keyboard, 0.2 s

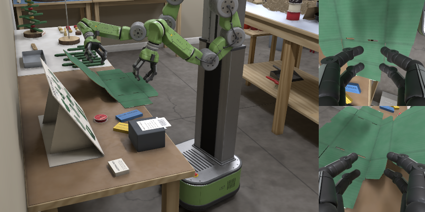R -331 632 1946, 38 54 -75, -76 -29 -59, 52, tips 18 -33 146, 18 35 146, -18 32 147, -18 -32 146. L -81 649 1709, -32 94 -12, 88 34 34, 30, tips 18 23 147, 18 -23 147, -18 -23 147, -18 23 147. Base. Camera 1574, 0 42 91, 100 -1 0

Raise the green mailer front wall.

R> d16 r4 w2 k1 q12 j15 z11 thumb 0 -3 0 index 0 4 0 middle 0 3 0 ring 0 -4 0
